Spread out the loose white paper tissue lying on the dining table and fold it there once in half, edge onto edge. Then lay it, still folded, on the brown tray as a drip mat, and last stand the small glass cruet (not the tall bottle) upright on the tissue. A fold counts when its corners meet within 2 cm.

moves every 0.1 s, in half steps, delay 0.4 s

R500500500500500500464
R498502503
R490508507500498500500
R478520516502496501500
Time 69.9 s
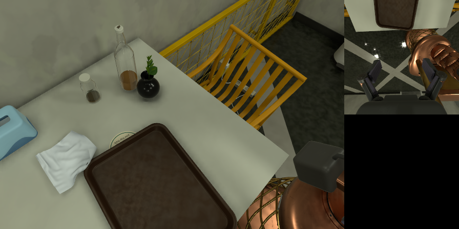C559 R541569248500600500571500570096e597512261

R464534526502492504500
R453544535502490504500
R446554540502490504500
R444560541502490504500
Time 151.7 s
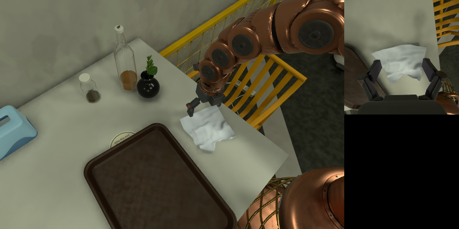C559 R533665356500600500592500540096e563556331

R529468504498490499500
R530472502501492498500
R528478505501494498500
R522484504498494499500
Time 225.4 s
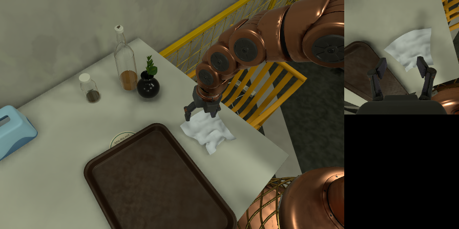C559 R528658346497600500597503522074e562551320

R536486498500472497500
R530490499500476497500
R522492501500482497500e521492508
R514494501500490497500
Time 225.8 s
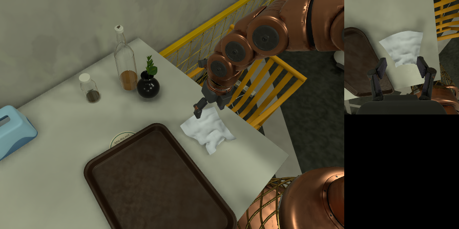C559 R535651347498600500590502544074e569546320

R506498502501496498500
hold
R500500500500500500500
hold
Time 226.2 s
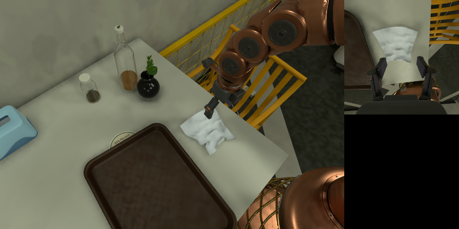C559 R541649347499600500581501559074e575543321

hold
R494500495501500498460
R485500489504500495460
R471502482508500489460
R461504475512502484460
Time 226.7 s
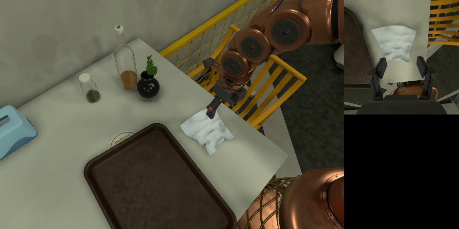C559 R542649347500600500579500561074e576543321

R454508465514502481500
R452510458516502477500
R451512462518500476500
R457514467518500476500
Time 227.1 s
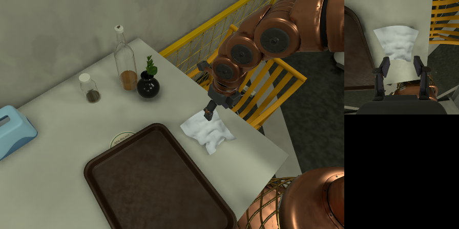C559 R538649344506600504579493561056e570544317

R462518470518502476500
R468524472518502476500
R475524480518502476500
R483528486518502476500
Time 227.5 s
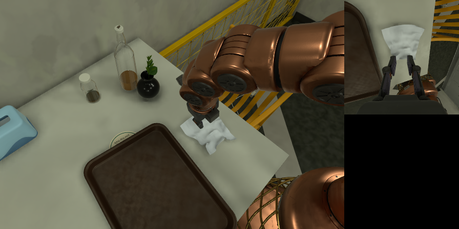C559 R528651336522596516577472558028e553550301

R485528489518502476500
R491532491516502477500
R497534498514500481500
R504540501512500484500
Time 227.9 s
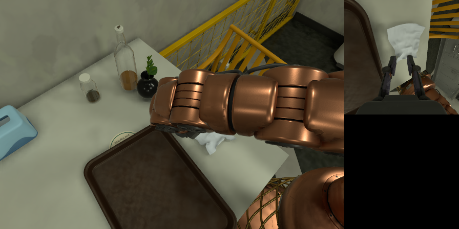C559 R522655331540587528571451551028e539562291

R508548506509500487500
R514554508507500487500
R515548511504500491500
R513534512504500495500
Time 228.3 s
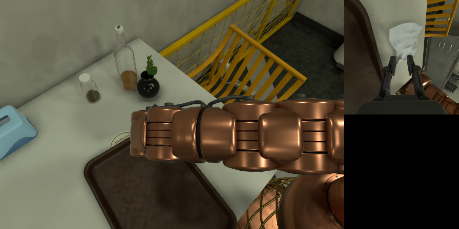C559 R520662329552576538562435544028e530576288

R511520508
R508512506
R505504504
hold
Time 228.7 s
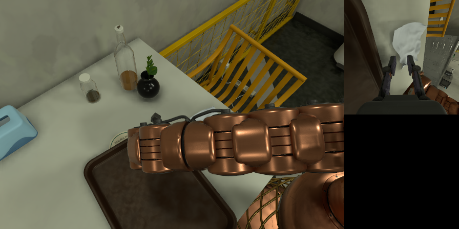C559 R522672331559570541557428541028e526587290

hold
hold
R505502504501500498500
R510504507502500497500
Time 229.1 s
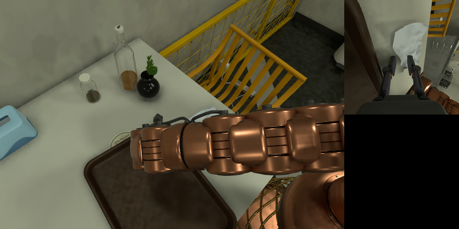C559 R524674332559569542556428540028e526589290

R515504511504500495500
R518502513505500494500
R518502513505500494500
R515502511504500495500
hold
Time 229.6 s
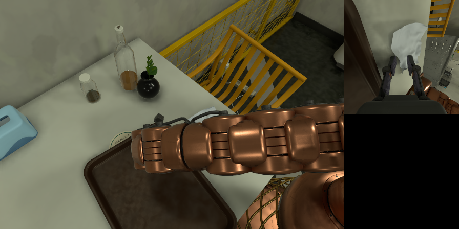C559 R525675333560568543555427540028e526590290

hold
hold
hold
hold
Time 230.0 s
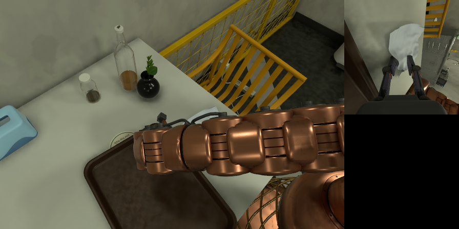C559 R528675335562565544553424538027e526591291

hold
R500504497500500500472
R496504495
R494504495
R492504497
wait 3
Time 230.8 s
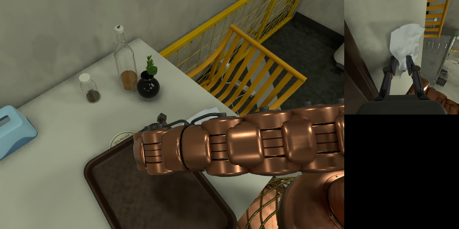C559 R528675334562565545552424538023e526592290

hold
hold
hold
hold
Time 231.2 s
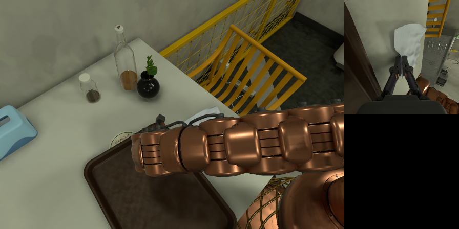C559 R527676334562564545552424537002e525593291

hold
hold
hold
hold
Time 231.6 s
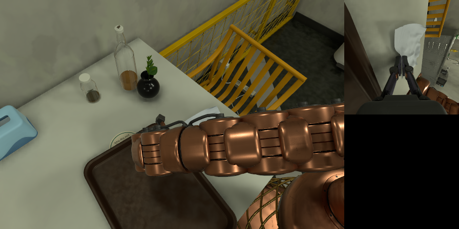C559 R527676334562564545552424538001e525593291

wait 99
R500498500499500502500
R501494498498500503500
R503486500494500508500
R504482501491500513500
R503478502488500516500
R503474502486500519500
R506474505485500521500
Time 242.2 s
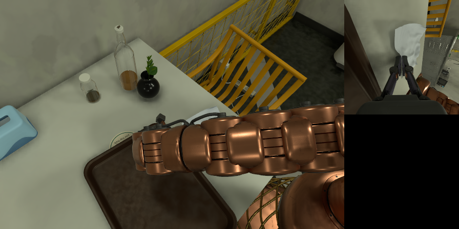C559 R527675334561566544554425538001e525591290

R508474506484500523500
R509476509485500524500
R511480508485500524500
R514480508484500523500
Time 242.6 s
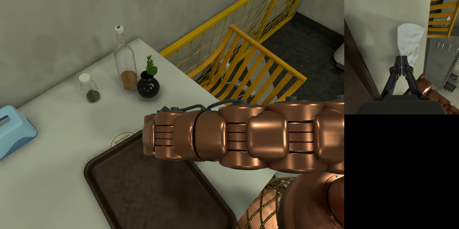C559 R528670335552577537563436545001e530581290

R513480509482500524500
R516480509482500524500
R515482511485500524500
R515486511484500523500
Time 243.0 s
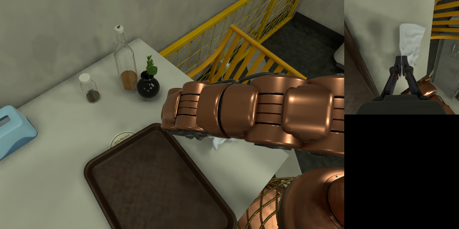C559 R530666336538588527572453551001e538568293

R515486511484500523500
R515488511482500524500
R516490512484500523500
R515490511486500519500
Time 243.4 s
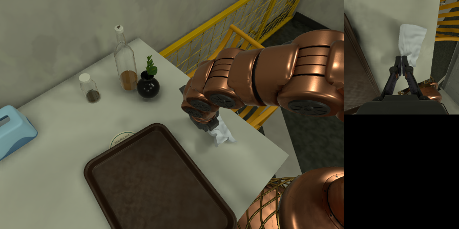C559 R533662338522596516578473556001e549558302

R510492510489500519500
R508496506491500513500
R508498503495500506500
R502500501498500503500
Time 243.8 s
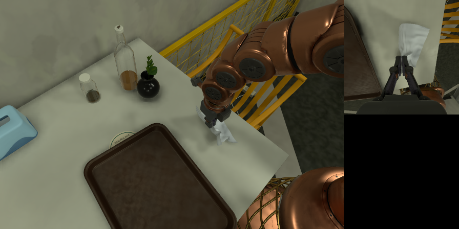C559 R536660341505600504581494558001e562551314

hold
hold
hold
hold
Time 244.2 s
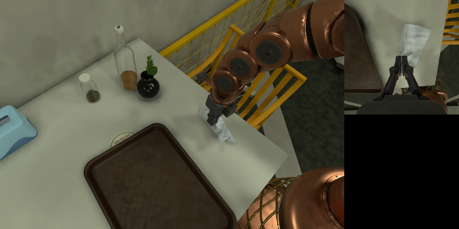C559 R538659342497600499581503558001e570549321

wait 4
R503500502498500503500
R505502504495500506500
R510502507492502511500
R511500508487502518500
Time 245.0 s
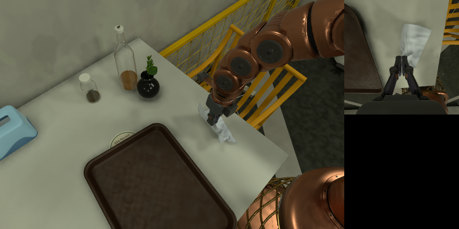C559 R538659342497600498581504558001e571549322

R515500511484500523500
R516502512482500524500
R516504512482502524500
R516504512484502526500
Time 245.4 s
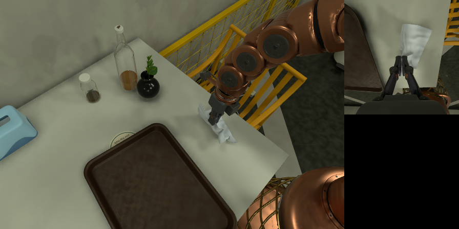C559 R539659343491599494581511557001e574549326

R516504512484502526500
R517504510482500524500
R517506510482500524500
R516510512485502524500
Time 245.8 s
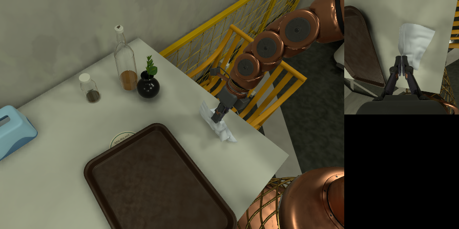C559 R542660345474595482578532554001e590552340

R516514512485502524500
R518516513484502523500
R518516513485502521500
R515514511489502519500
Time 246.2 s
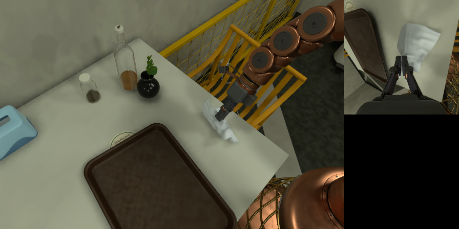C559 R546661347457586471571551548001e608561352

R509512504492500514500
R504508501493500510500
R503506500
hold
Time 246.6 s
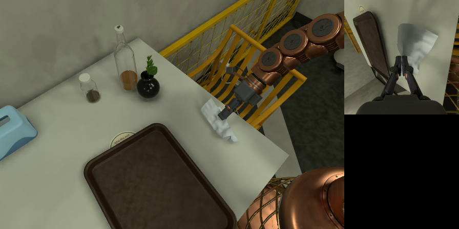C559 R549664350444574463562567541001e624574360

R500500500
hold
hold
hold
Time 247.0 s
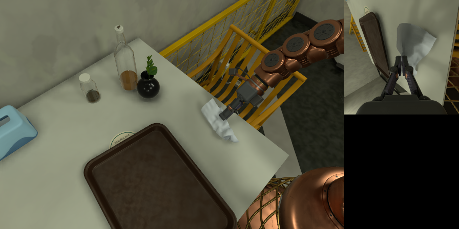C559 R550666351440569461558572538001e630581362

hold
R500502500499500502500
R503504500498500503500
R507508500495500506500e513514507
R509510501494500508500e514518508
R510510503494502508500e521526508
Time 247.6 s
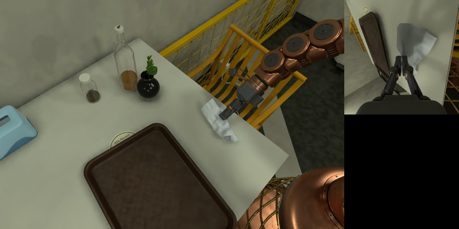C559 R550666351440569461558572538001e630581362

R510510503496502509500
R510514500495502511500
R510514500493502510500e520528510
R510516500494500508500
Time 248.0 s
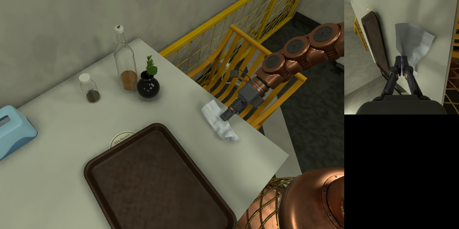C559 R552668351437565458555576536001e632584364

R510516500495500506500
R510512500495500506500
R510510500495500506500
R506508499496498505500e502506511
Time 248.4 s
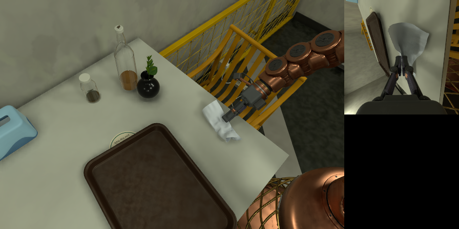C559 R554670351431559457550581531001e638591365

R504506498498498503500
R503504500
hold
hold
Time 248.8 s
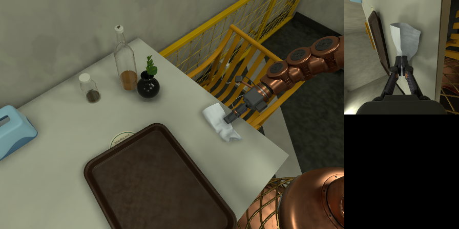C559 R556673351429554455546584529001e641596366

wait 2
R502504501499500502500e500502503
R503506502e500506507
R505508504498500503500e503506507
R503508502496500505500
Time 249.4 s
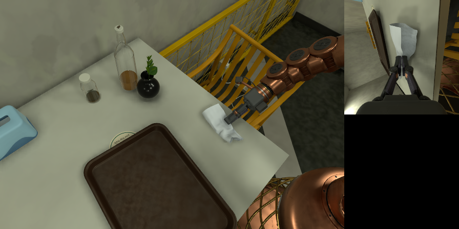C559 R556674351429553454545585529001e640596367

R503508502496500505500e504512508
R503506502498500506500e503510510
R506506502e503506507
R504506501498500503500e503508507
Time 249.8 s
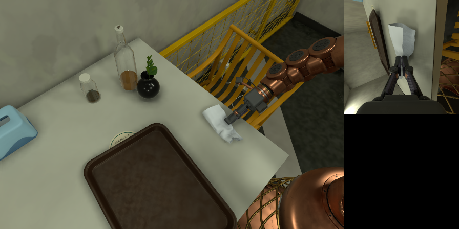C559 R557675351428552454544586528001e640597368

Re499506504
hold
hold
hold
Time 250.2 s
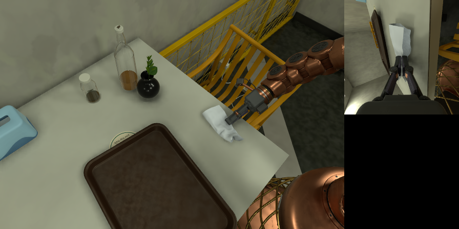C559 R558676351426548453540588526001e641600370

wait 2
R500496500500500500514
R500494500500500500510
R500494500
R500496500
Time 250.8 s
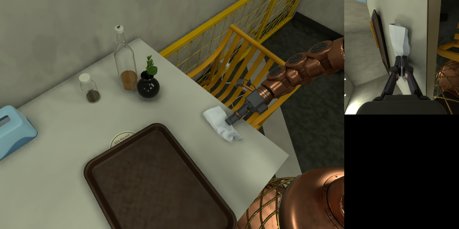C559 R558677351426547452540588525001e641600370

R502498501e493488510
R503500502
R505500504
R506498505
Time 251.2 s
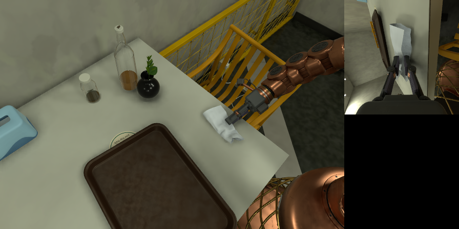C559 R558676351426547452540588525012e641599370

R511500505
R513500507
R511500508
R511500508
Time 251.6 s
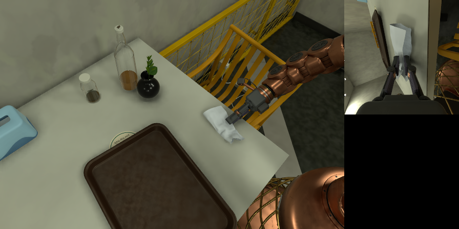C559 R559676352426547452540588525012e640598371

R513500509
R513500509
R511500508
R511500505
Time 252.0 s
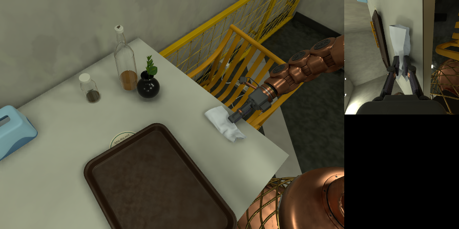C559 R561675353426547452540588525012e642597371

R508500503
R504500501
R502500501
hold
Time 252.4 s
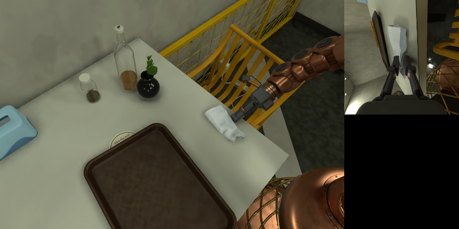C559 R564675355426547453540588525012e643597372

hold
hold
hold
R504492501
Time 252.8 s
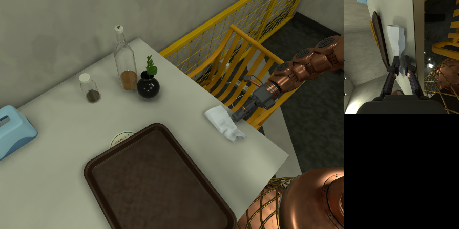C559 R565675356426547453540588525012e644597372

R508482503
R506468505504500495500
R503458502507500490500
R503454500510500483500
R500458500512500479500
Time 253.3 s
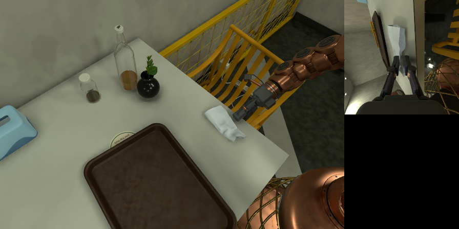C559 R565674356426547453540588525012e644597372

R500468497515500476500
R501476491516500474500
R504484484516500474500
R504486484516500474500
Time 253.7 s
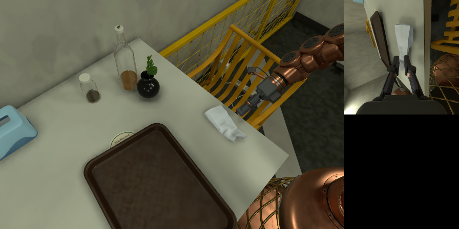C559 R566666356431557456548582530012e643585368

R505490479515500476500
R506494477514500478500
R506498482510500483500
R504500488507500487500
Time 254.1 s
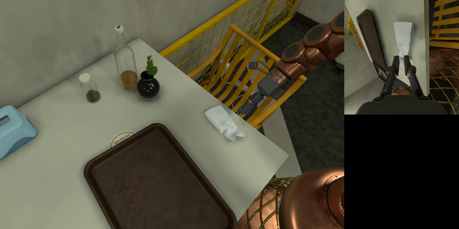C559 R567661354442573464562568539012e635568360

hold
R501500498
hold
hold
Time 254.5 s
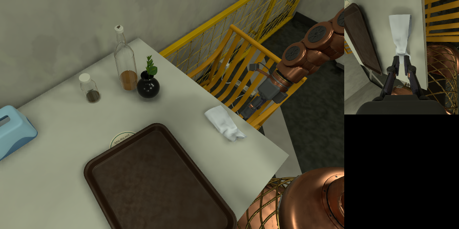C559 R568660350453584471571555545012e625557351

R499500494504498495500
R495500486506498492500
R489500477509500484500
R488502469512500479500
R487502463515500476500
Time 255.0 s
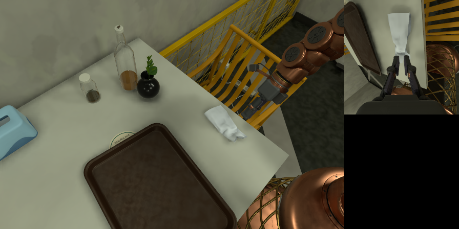C559 R568660349455585472572553545012e623556349

R487502466515500476500
R488504472516500474500
R489506475516500474500
R489504477516500474500
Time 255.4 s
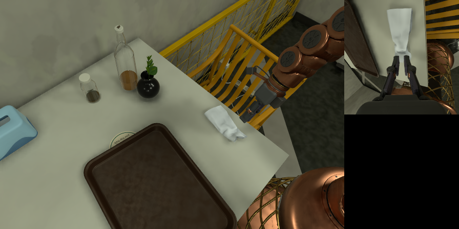C559 R566660345464591477576543549012e614551342

R490504480515500476500
R490510483512500479500
R493518485510500483500
R497522490507500487500
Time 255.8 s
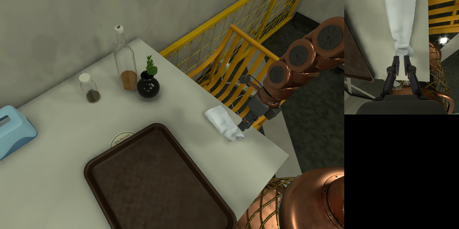C559 R564661338481597488582522553012e595546326

R499518494506500492500
R500510497
hold
hold
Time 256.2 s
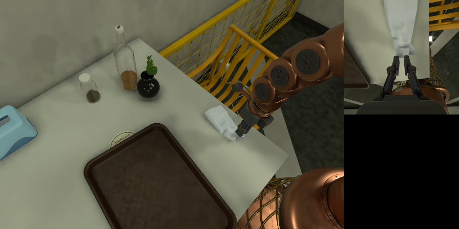C559 R562663335496600498584504554012e580548312

hold
hold
hold
hold
